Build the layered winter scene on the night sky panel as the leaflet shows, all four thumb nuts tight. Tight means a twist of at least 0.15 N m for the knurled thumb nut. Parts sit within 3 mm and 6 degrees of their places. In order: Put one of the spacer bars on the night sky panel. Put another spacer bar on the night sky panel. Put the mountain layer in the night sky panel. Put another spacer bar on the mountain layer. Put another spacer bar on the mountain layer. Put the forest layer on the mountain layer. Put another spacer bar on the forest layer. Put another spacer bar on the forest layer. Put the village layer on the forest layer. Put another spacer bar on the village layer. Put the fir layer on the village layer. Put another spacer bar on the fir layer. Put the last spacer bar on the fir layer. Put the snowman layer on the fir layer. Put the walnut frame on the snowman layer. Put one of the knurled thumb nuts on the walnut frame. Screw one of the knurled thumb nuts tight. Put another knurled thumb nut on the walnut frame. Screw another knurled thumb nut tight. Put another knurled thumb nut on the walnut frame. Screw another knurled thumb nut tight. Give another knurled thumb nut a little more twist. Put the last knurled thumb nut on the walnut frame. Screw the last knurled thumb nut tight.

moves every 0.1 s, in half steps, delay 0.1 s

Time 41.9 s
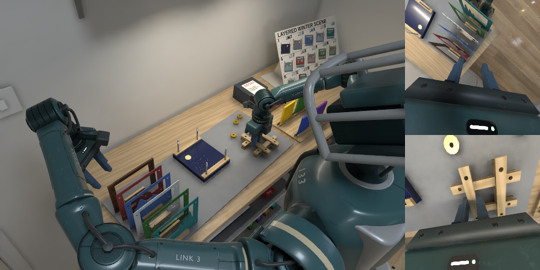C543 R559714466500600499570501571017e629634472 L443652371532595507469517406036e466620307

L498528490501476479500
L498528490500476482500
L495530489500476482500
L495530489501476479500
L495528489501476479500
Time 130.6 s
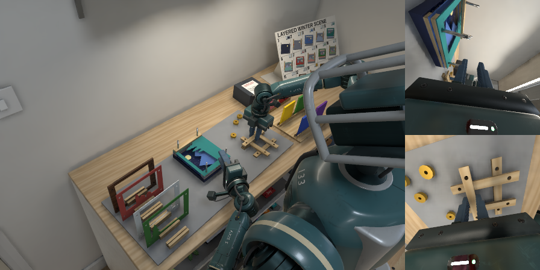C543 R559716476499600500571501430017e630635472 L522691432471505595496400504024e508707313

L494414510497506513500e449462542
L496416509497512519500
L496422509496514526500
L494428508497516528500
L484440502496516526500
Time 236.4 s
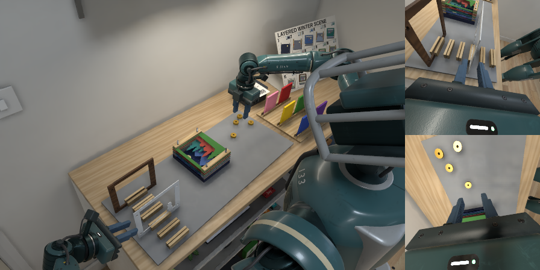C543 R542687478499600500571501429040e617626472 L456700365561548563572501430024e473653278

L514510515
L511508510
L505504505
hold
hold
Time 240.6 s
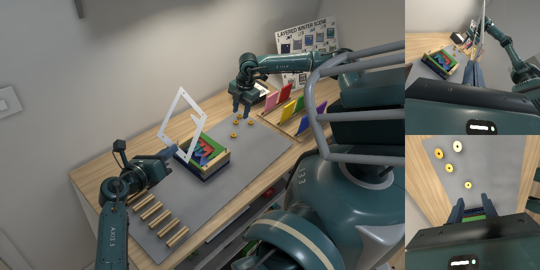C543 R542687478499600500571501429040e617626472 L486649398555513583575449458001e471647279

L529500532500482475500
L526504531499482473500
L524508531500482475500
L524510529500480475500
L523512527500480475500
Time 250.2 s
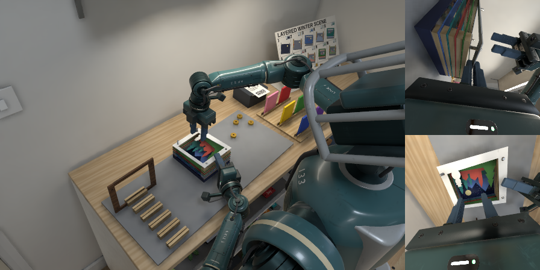C543 R502687447499600500571501429040e576626459 L518699436472500596499400500006e506706314

L508500492
L512500491
L512500489
L511500487
L512500489
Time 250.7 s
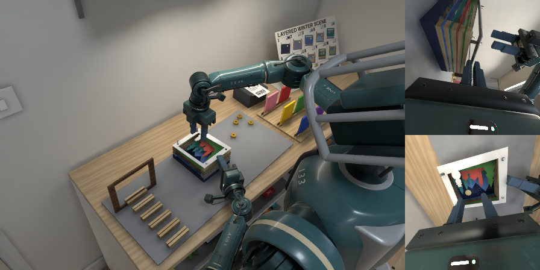C543 R502687447499600500571501429040e576626459 L521699433472500596499400500006e507706312

L510500489
L506500492e495500497
L505500495
hold
hold
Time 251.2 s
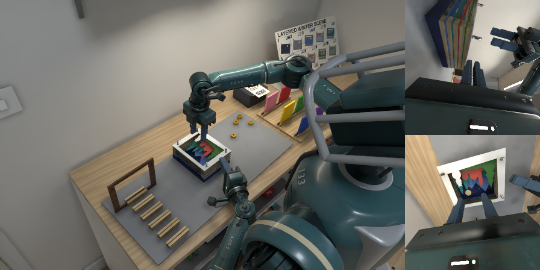C543 R502688447499600500571501429040e576626459 L523699431472500596500400500006e507707311

hold
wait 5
R510502514
R521502528500498500500
R533504543500496500500
R541506556500496500500
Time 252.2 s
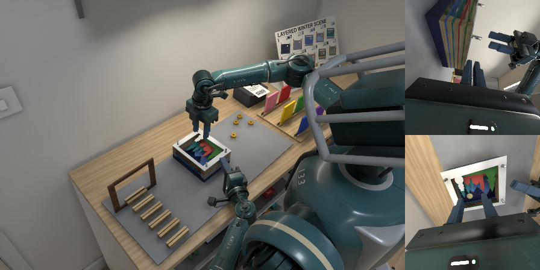C543 R505688452498600500571501430040e579626461 L523699431472500596499400500006e507707310

R545508563500496500500e545500524
R545508565500494500500e547500521
R548508566500494500500e546504519
R548510566500494498500e543506516
R548506566500494500500 L500500500
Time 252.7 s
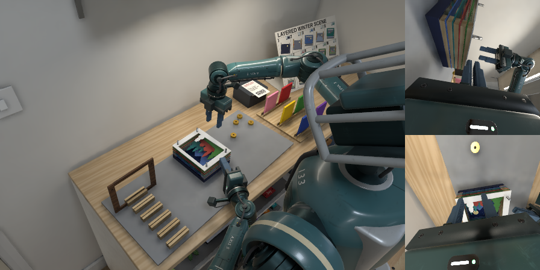C543 R517690469498600500575501433040e592627467 L523699431472500596499400500006e507707310

R550506568500496500500
R550508568500496500500
R548510568502494500500
R548508566502494500500
R548508566500496498500
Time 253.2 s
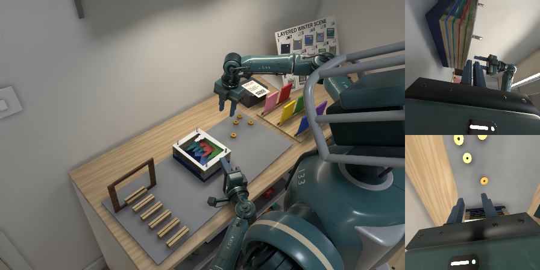C543 R531692488498600500578501438040e603629471 L523699431472500596499400500006e507707310

R545514565500496500500
R544524561500494500500
R541538556
R535552549500496500500
R529562540
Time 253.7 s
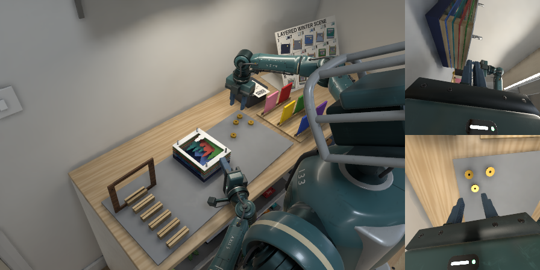C543 R543699505499600499581501441040e609633472 L523699431472500596500400500006e507707310

R522562532502498500500
R514548521
R507530513
R503518505
R503512503
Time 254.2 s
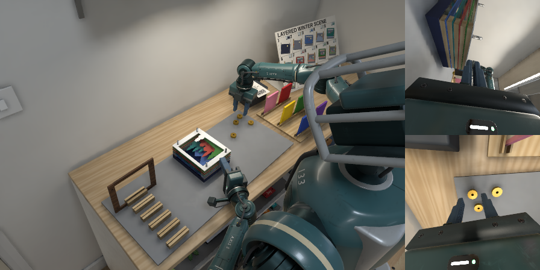C543 R547712512499600500582501442040e609640472 L523699431472500596499400500006e507707310

hold
hold
R500500500
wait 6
R500506498
R500512498
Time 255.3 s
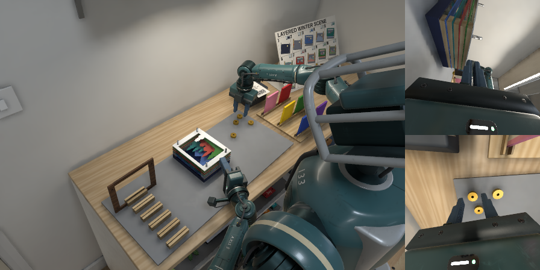C543 R548714512499600500582501442040e609641472 L523699431472500596499400500006e507707310

R500518498
R500520500
R500518500
R500512500
R500506500
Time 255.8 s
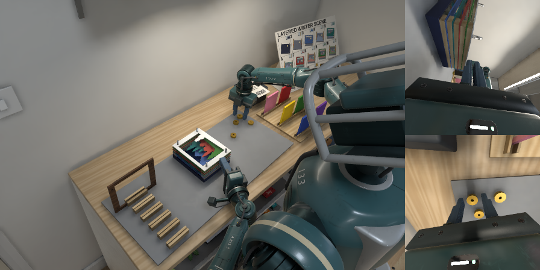C543 R548718512499600500582501442040e608643472 L523699431472500596499400500006e507707310

R500504500
hold
hold
R500500500500500498460
hold
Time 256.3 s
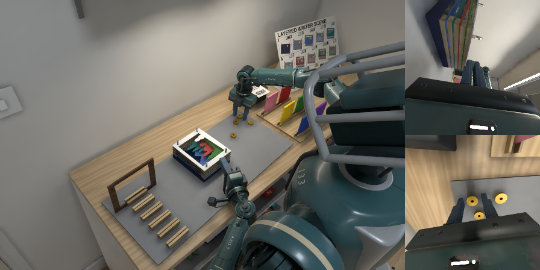C543 R548719512499600500582501442039e608643472 L523699431472500596499400500006e507707310

R500500500500500500500
hold
hold
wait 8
L498484500
L495464503500500500518
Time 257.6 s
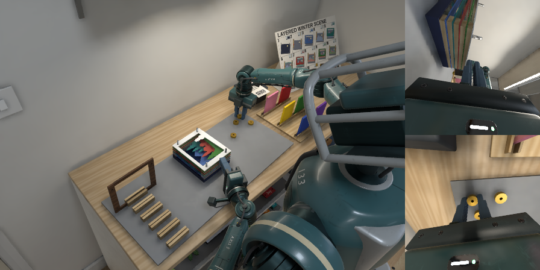C543 R548719512499600500582500442023e607643472 L523699431472500596499400500006e507707310

L491444506499500502500
L487432505499502502500
L472432495495506505500
L454440483492508510500
L441458469489512515500
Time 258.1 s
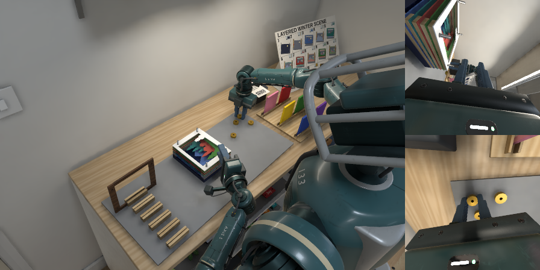C543 R548719512499600500582500442023e607643472 L519684431474501596502400502024e499702314

L433474461486514518500
L430482460486516520500e419406434
L432484459487518522500
L434486461489518521500
L437488464491518521500
